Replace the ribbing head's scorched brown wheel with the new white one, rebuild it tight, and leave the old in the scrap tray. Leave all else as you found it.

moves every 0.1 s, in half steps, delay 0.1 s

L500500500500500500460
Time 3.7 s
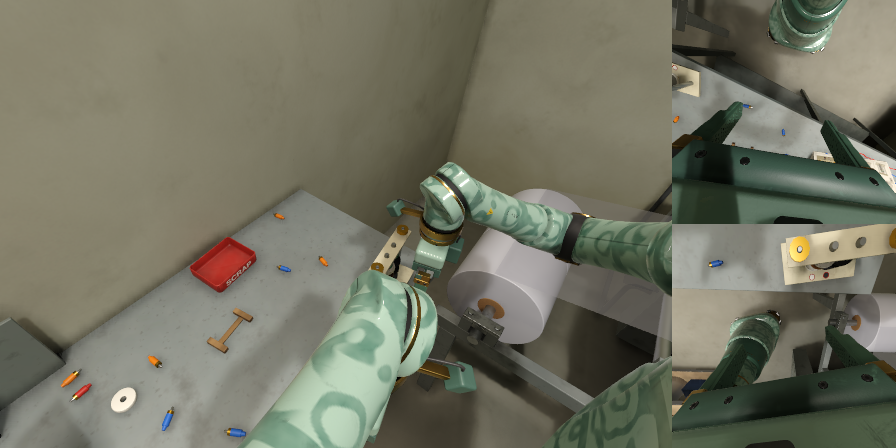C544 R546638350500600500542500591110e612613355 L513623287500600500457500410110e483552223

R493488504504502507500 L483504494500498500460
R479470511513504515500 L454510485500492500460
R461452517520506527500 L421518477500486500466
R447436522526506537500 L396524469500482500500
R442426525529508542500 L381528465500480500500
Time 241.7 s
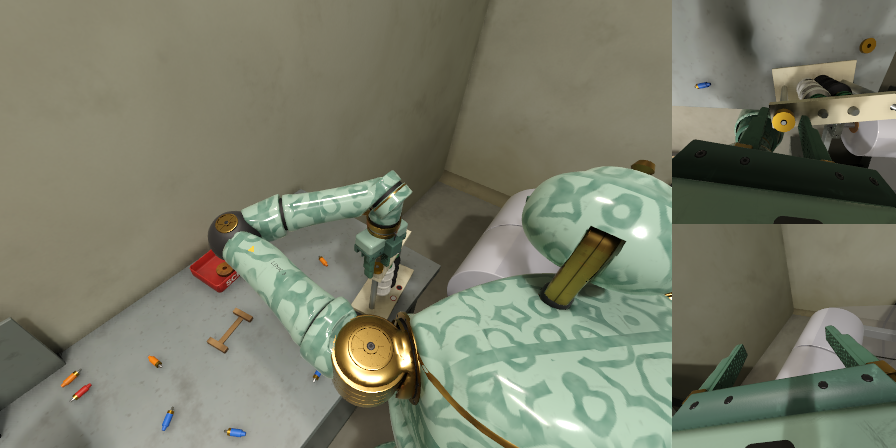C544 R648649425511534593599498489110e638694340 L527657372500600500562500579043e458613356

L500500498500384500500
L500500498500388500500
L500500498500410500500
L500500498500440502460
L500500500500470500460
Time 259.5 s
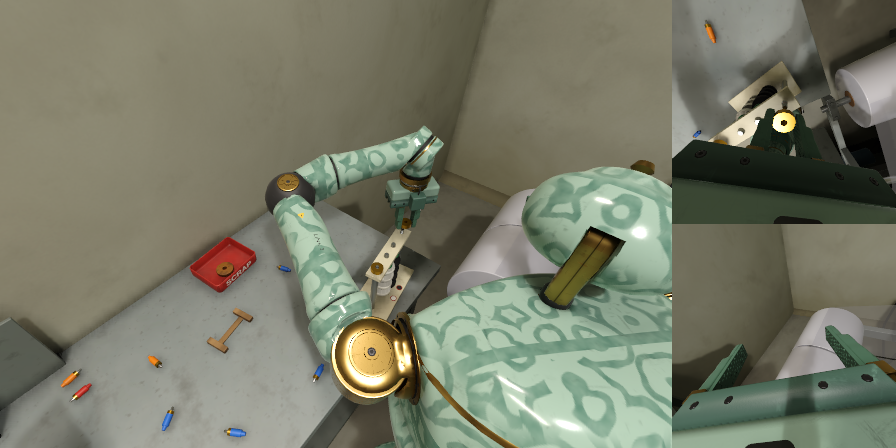C544 R648649425511534593599498489110e638694340 L547651403500600500598500518027e482603371

L498510508502496500500
L498508501502474500500
L498506500500448500500
L500506500500426500500
L500508498500412502500
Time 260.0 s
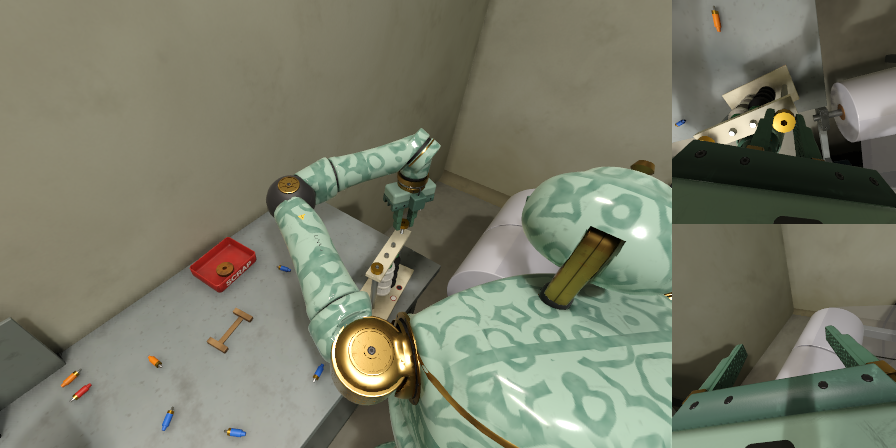C544 R648649425511534593599498489110e638694340 L547653404500600500587500550027e482606372

L500508498500406502500
L500506498500404500500
L500508498500404500500
L500508498500404502500
L500508498500404502500
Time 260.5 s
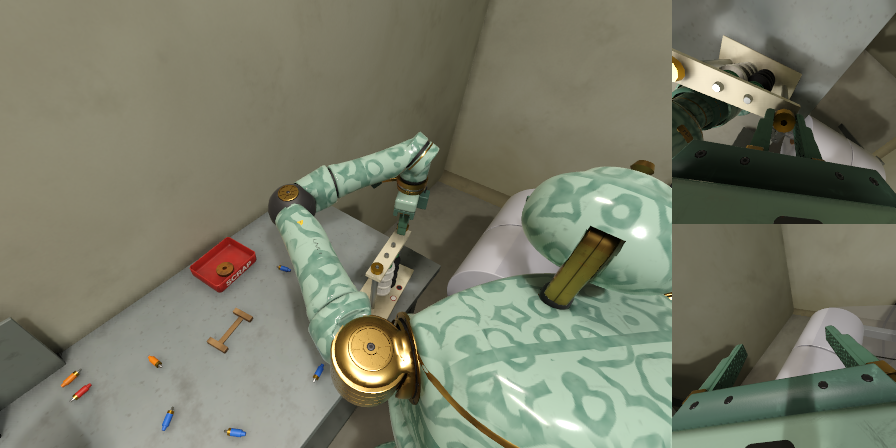C544 R648649425511534593599498489110e638694340 L547655404500600499517501598027e482611373

L500508498501404502500
L499506498500412500500
L500502498500428500500
L499500498500454502500
hold
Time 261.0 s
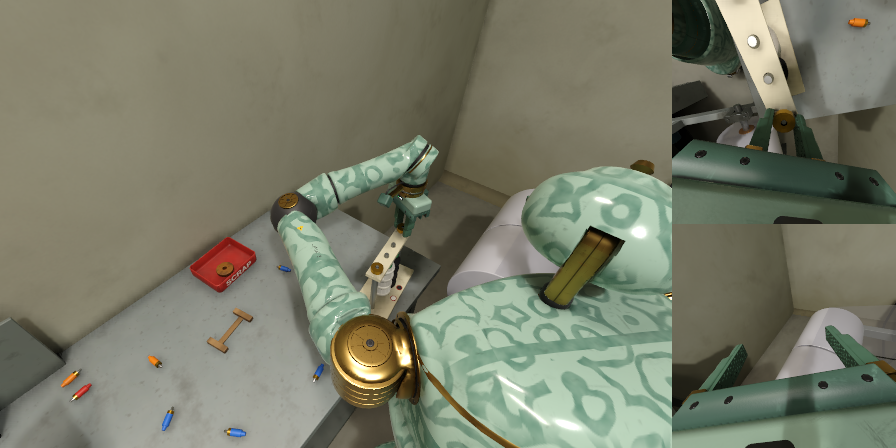C544 R648649425511534593599498489110e638694340 L547656404500600500452500588028e482616373

L500500498
hold
L500500498499502498500
L500502498499520498500
L500502498500548500500
L500502500498578500500
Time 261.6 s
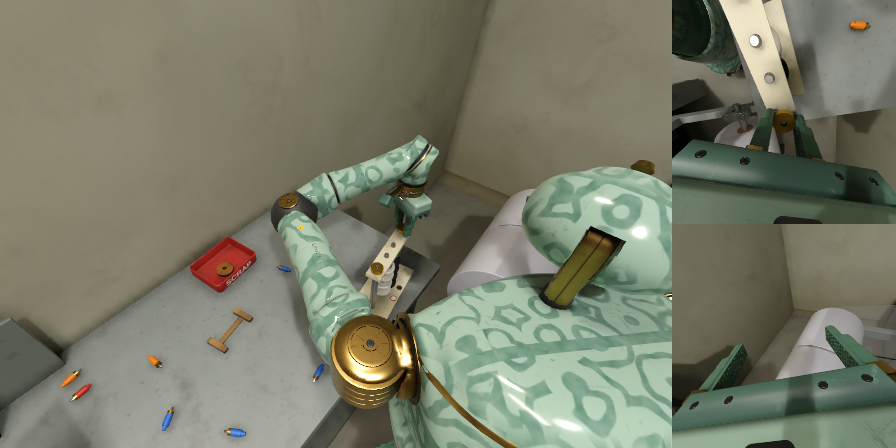C544 R648649425511534593599498489110e638694340 L547656404500600500465500594028e482615373

L500502500498600500500
L500502500500612498500e499486498
L500502500499614498500
L500502500498614500500
L500502500500612500500
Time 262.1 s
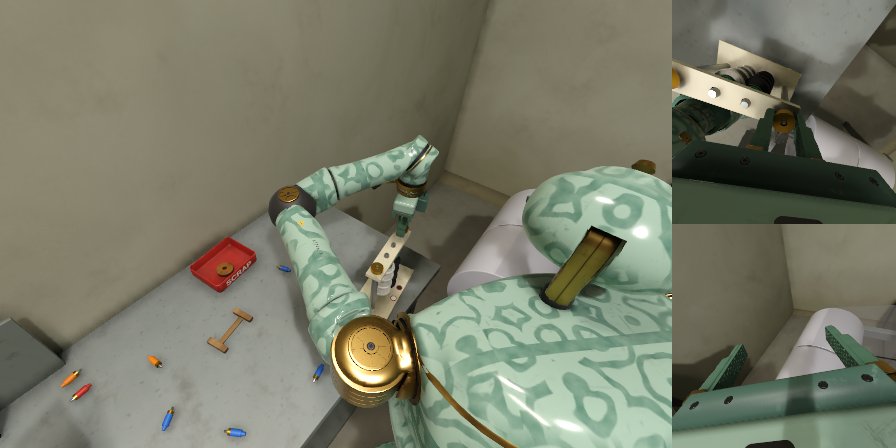C544 R648649425511534593599498489110e638694340 L547657404500600500549500587028e482611373

L500502500500612500500
L500502500500612500500
L500502500500612498500
L500502500499614498500
L500500500498612500500
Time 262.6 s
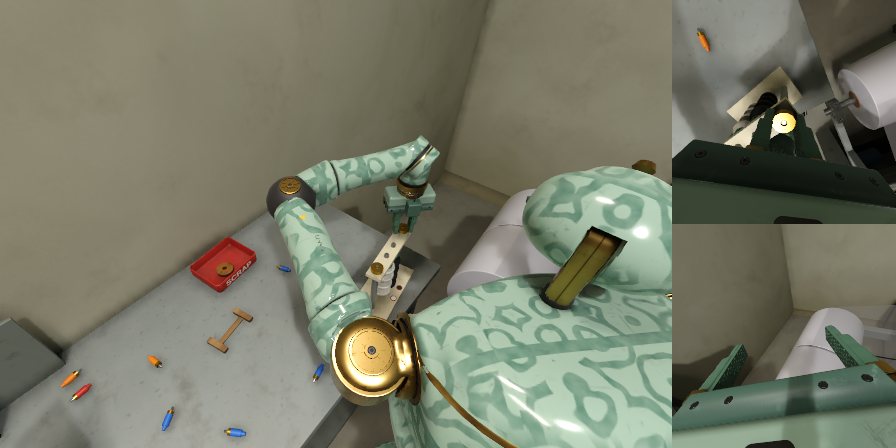C544 R648649425511534593599498489110e638694340 L547657404500600500600500492028e482604371

L500500500500612498500
L500500500500612498500
L500500500500612498500
L500500500500612498500
L500500500498612500500
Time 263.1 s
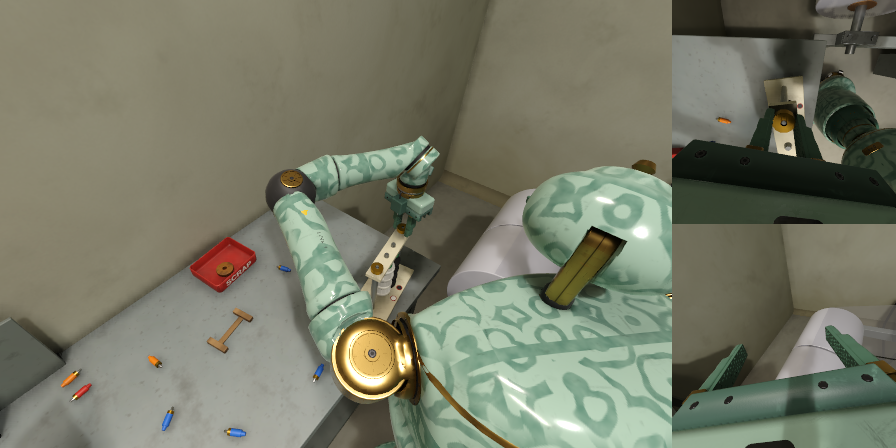C544 R648649425511534593599498489110e638694340 L547657404500600501545501411028e482600370

L500500500498614500500
L500500500499614498500
L500500500499612498500
L500500500498610500500
L500500500500612500500
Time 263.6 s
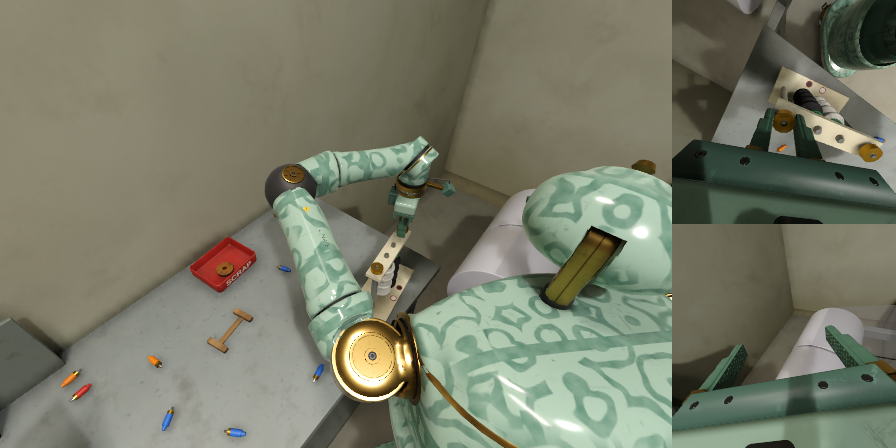C544 R648649424511534593599498489110e638694340 L547657404500600500446500416028e483596370

L500500500500612500500
L500500500500612500500
L500500500500608500500
L500500500500588500500
L500500500500560500515
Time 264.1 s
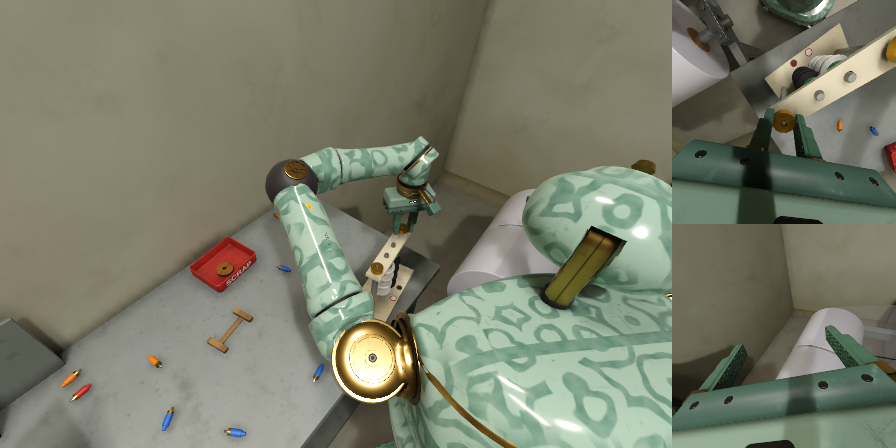C544 R648649425511534593599498489110e638694340 L547657404500600500400500496028e483594369

L500500500500530500500
L500500500500510500500
hold
L500498498500492500500
L500498500500452500500
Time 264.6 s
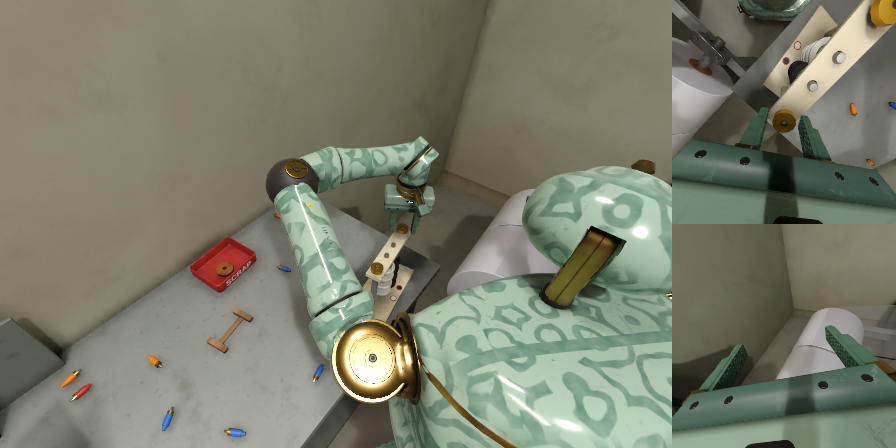C544 R648649425511534593599498489110e638694340 L547657404500600500400500509043e484594369

L500498500500408500500
L500498500500386500500
L500498498500382500500
L500498498500382500500e497520505
L500500498500382500500
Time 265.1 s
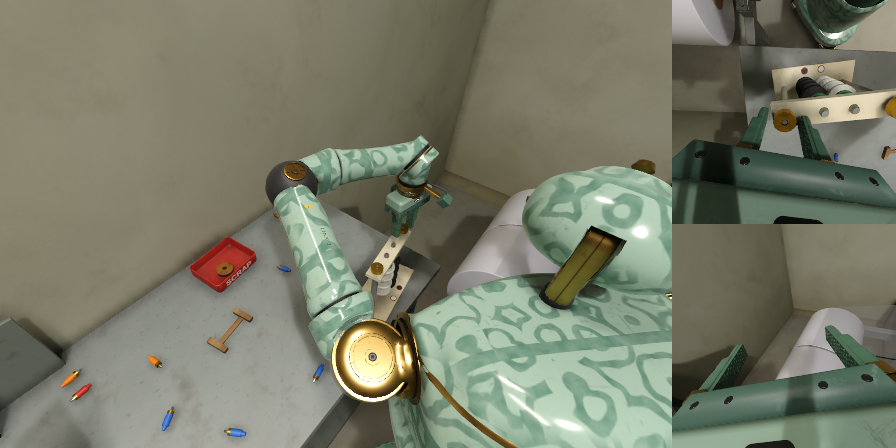C544 R648649425511534593599498489110e638693340 L547657404500600500437500422043e483596370

L498500500500382500500
L500500500501384502500
L500498498501384502500
L500500498500382500500
L500500498500382500500
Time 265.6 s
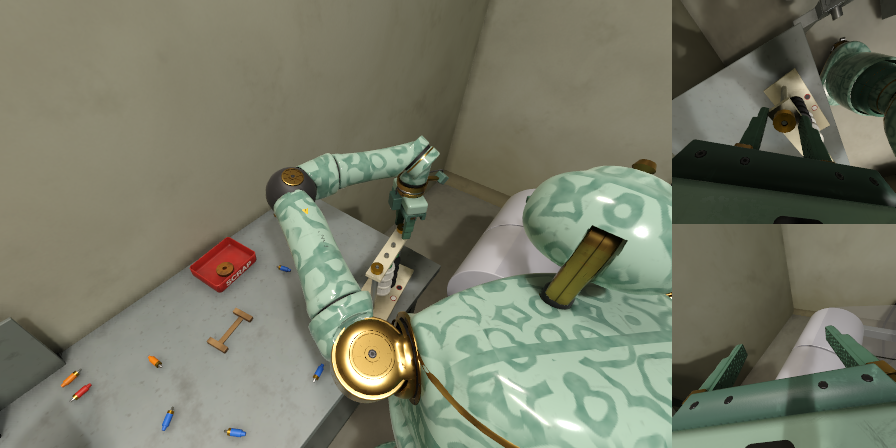C544 R648649425511534593599498489110e638693339 L547657404500600500539500408043e482600370

L500500500500384500500
L500500498500382500500
L500498500501382502500
L500500498500384502500
L500500498500384500500
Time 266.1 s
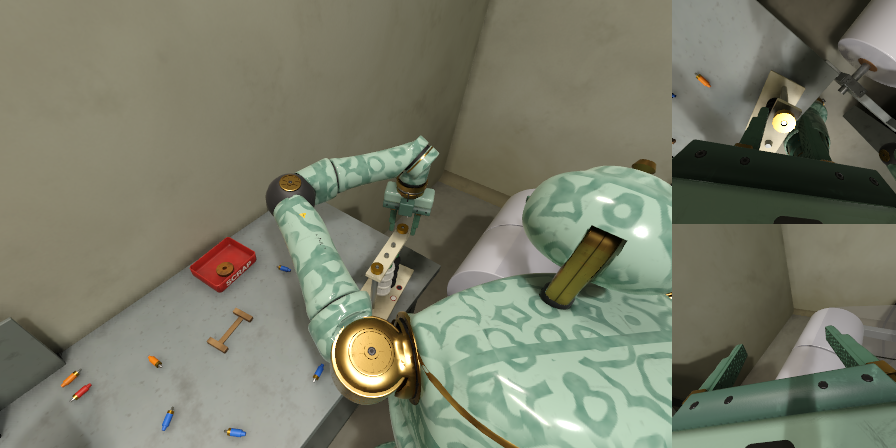C544 R648649425511534593599498489110e638693339 L547657404500600500600500490043e482604371

L498500500502382500500
L499500498500382502500
L500498498500384502500
L500500498500384502500
L500500498500382500500
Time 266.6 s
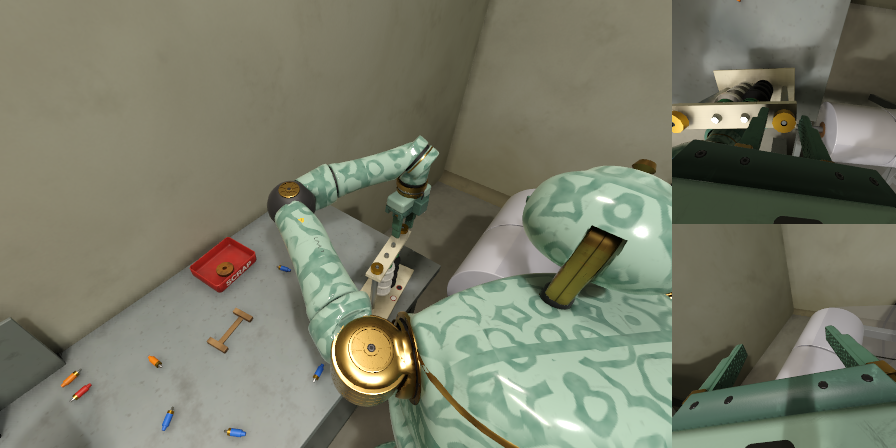C544 R648649425511534593599498489110e638693339 L547657404500600500565500576043e482608372

L500500498500382500500
L500498500500382502500e505530505
L500500500500388502500
L500500498500412502500
L500500498500442500460
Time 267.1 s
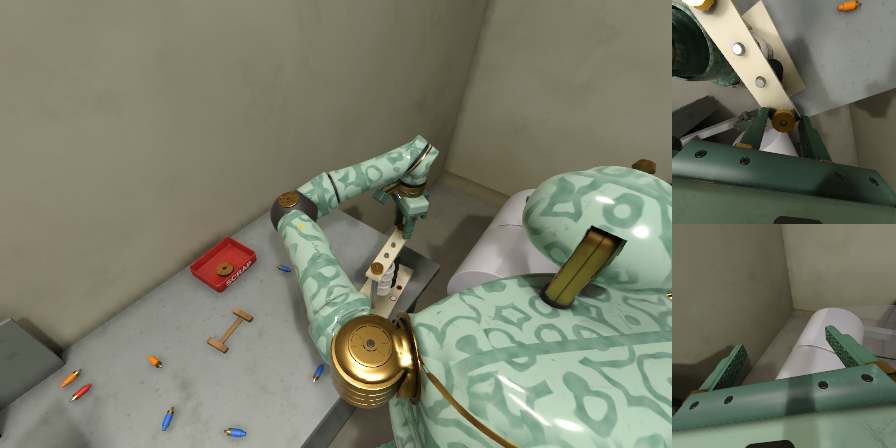C544 R648649425511534593599498489110e638694339 L547657404500600499461501592043e482616373

L500498498500470500460
L500500498500490500469
hold
hold
hold
L500500498500548500500
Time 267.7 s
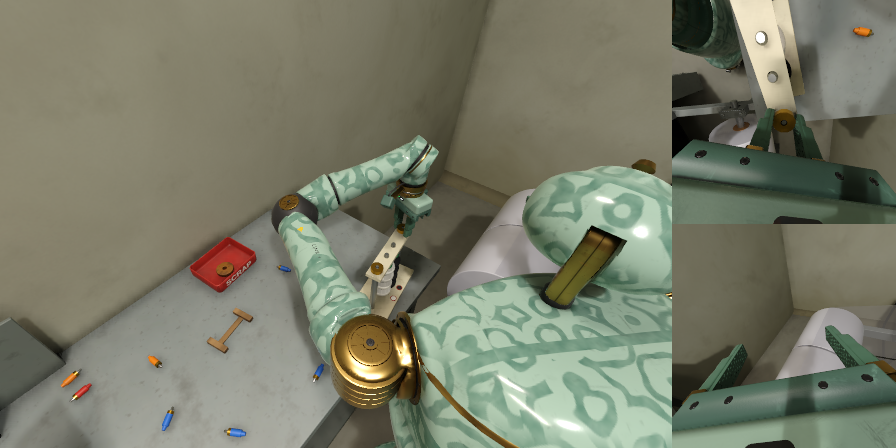C544 R648649425511534593599498489110e638693339 L547657404500600499449501586028e482617373

L500500500500596500500
L500500500500616500500
L500500500500616498500
L500500500500616498500
L500500500500616500500
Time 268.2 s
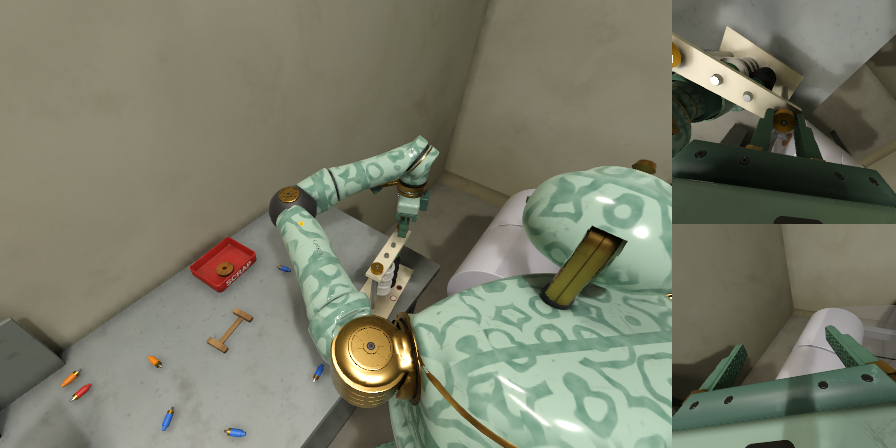C544 R648649425511534593599498489110e638693339 L547657404500600500543500590028e482610372

L500500500500616500500
L500500500500616498500
L500500500500616498500
L500500500500616498500
L500500500500616498500
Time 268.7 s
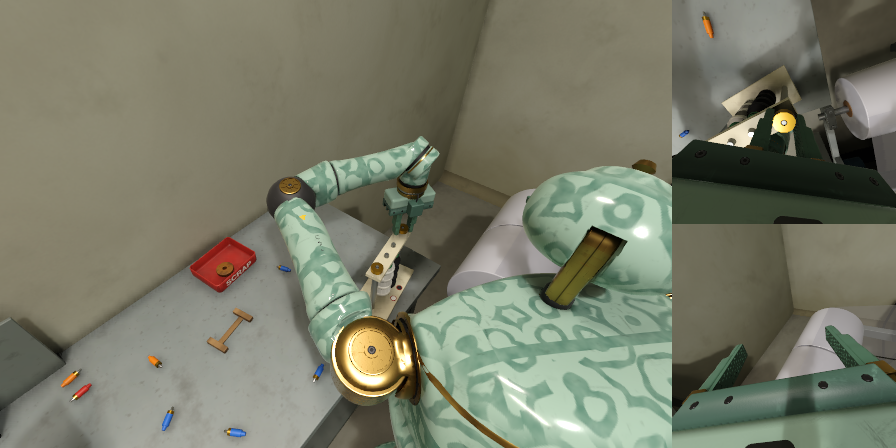C544 R648649425511534593599498489110e638694339 L547657404499600500600501506028e482604371

L500500500500616498500
L500500500500616498500
L500500500499618498500
L500500500499618498500
L500498500499616498500
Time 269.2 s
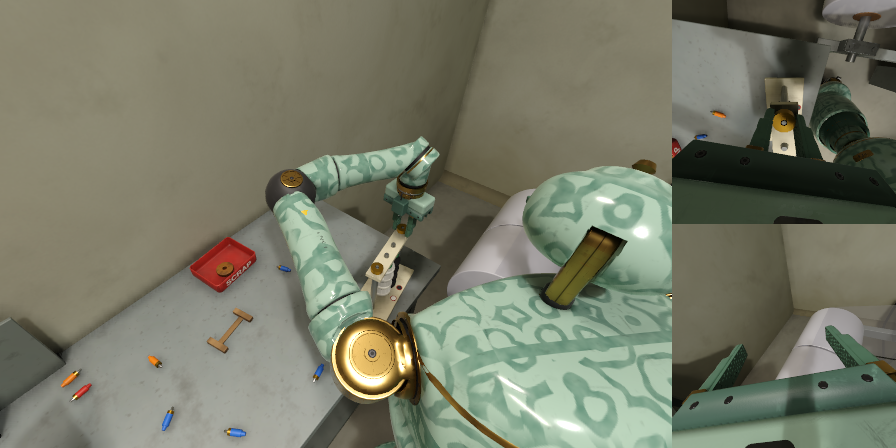C544 R648649425511534593599498489110e638693339 L547657404500600500562501422028e482600371

L502498500500616498500
L502498500500616498500
L500498500498616500500
L500498500498616500500
L500498500498616500500
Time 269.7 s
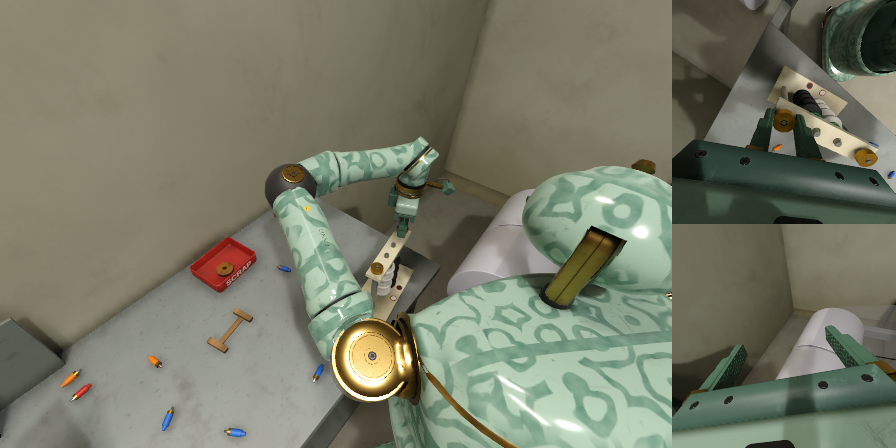C544 R648649425511534593599498489110e638693339 L547657404500600501452501412028e483596370

L500498500500616500500
L500498500500618500500
L500498500500612500500
L500498500500592500500
L500498500500568500515
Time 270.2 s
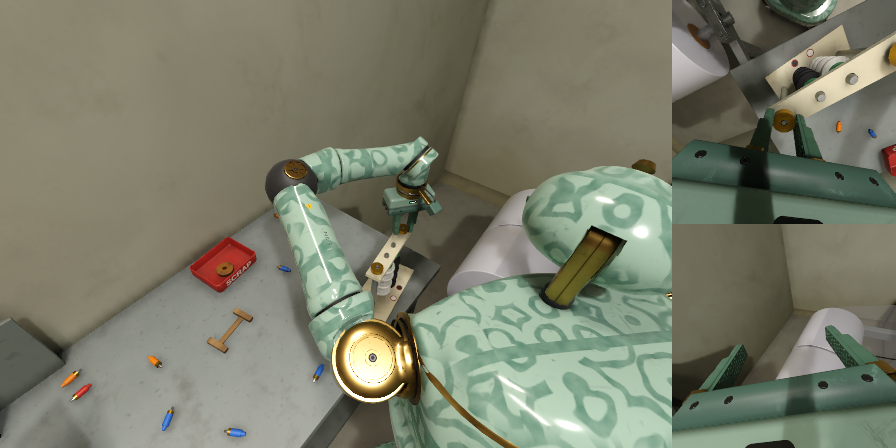C544 R648649425511534593599498489110e638693339 L547657404500600500400500493028e483594369

L500498500500538500500
hold
hold
L500500498500492500500
L500500498500452500500
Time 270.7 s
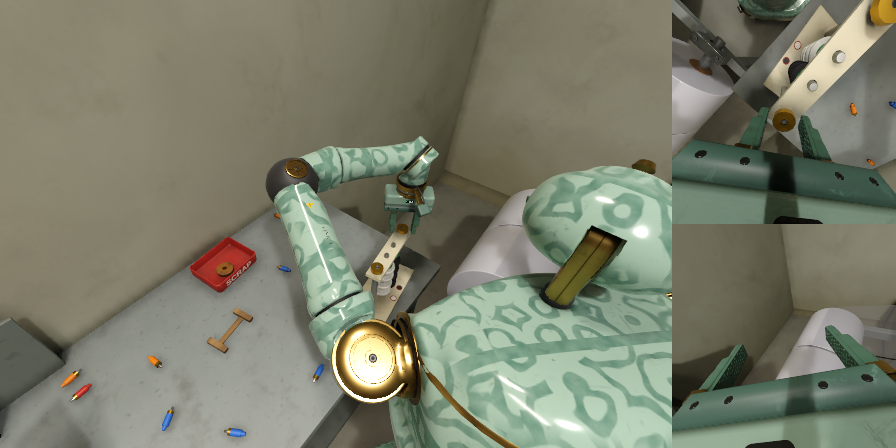C544 R648649425511534593599498489110e638693339 L547657404500600500400500508043e484593369

L500500498500408500500
L500498500500386500500e495514503
L500498500500382500500
L500500500500382500500
L500500498500384500500
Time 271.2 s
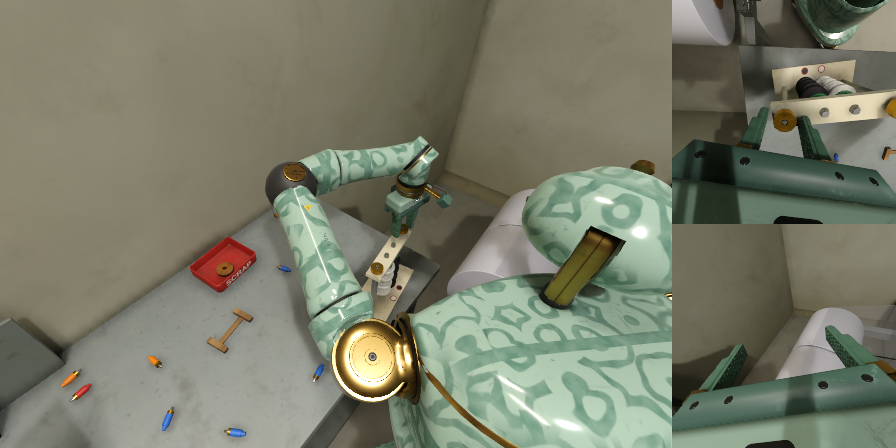C544 R648649425511534593599498489110e638694340 L547657404500600500437500422043e483596370

L500500498500384500500
L500500498500382500500
L498500500500382502500
L500498500500384502500
L500498498502384500500
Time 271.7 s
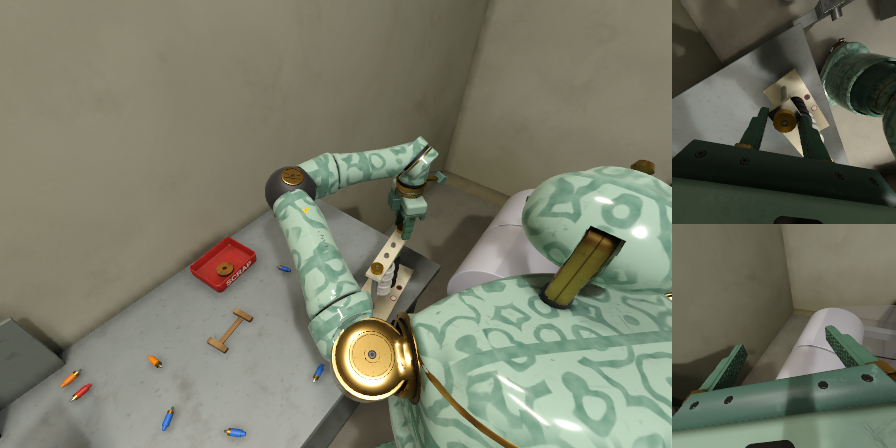C544 R648649425511534593599498489110e638694340 L547657404500600500538500408043e482599370

L500500498502384500500
L500500498500382500500e501522506
L500500500500382502500
L500500500500382502500
L500498498500382500500
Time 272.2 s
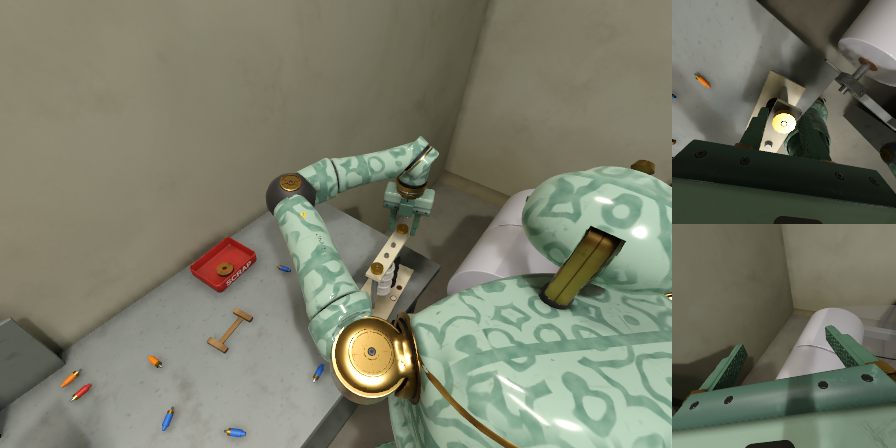C544 R648649425511534593599498489110e638694340 L547657404500600500599500490043e482604371

L499500498500382500500
L499500498500384502500
L500500498500384502500
L502500499500384502500
L500500498501382502500
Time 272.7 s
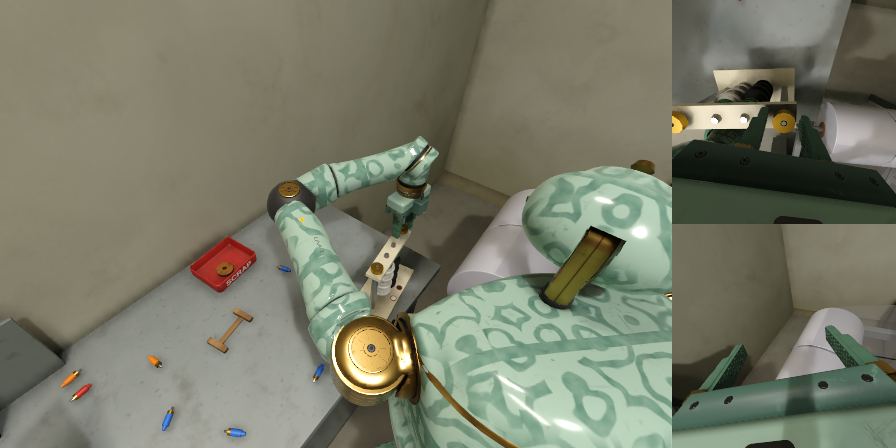C544 R648649425511534593599498489110e638694340 L547657404500600499556501583043e482609372

L500500500501384502500
L500498498500384500500e501532504
L500498498500388500500
L500500500500410500500
L500500500500440500460
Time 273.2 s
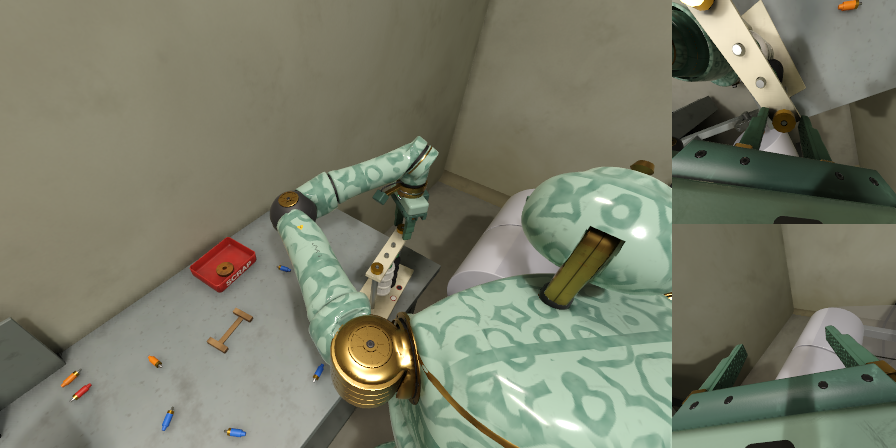C544 R648649425511534593599498489110e638694340 L547657404500600500461500592043e482616373

L500500498500470500460
L500498498500490502469
hold
hold
hold
L500498498500548500500
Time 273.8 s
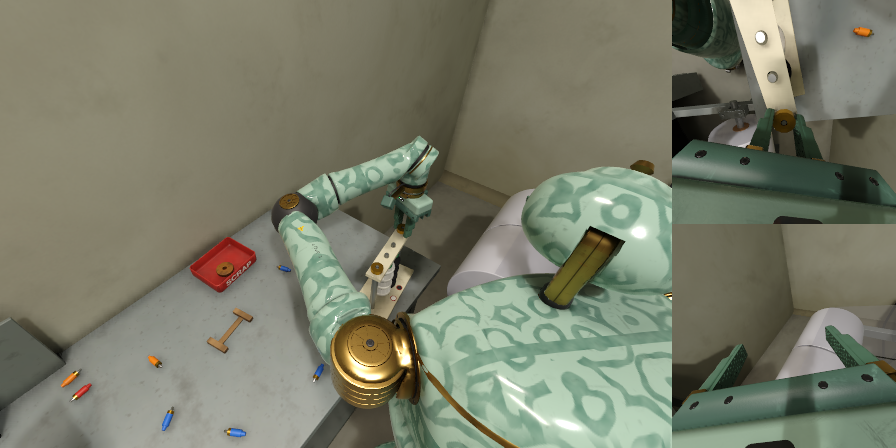C544 R648649425511534593599498489110e638694340 L547657404500600499449501586028e482616373

L500498498500596498500
L500498500500616498500
L500498500500614500500
L500498500500616500500
L500498500500616498500
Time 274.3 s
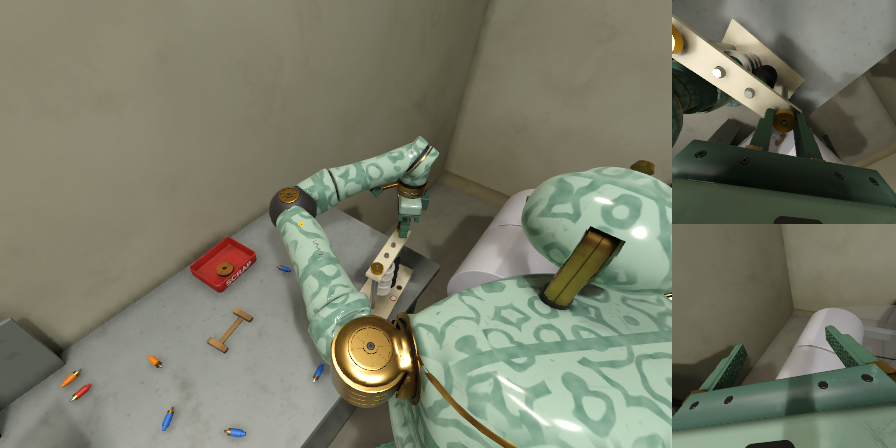C544 R648649425511534593599498489110e638694340 L547657404499600500533500595028e482610373

L500498500500616498500
L500498500500616500500
L500498500500616500500
L500498500500616498500
L500498500500616498500
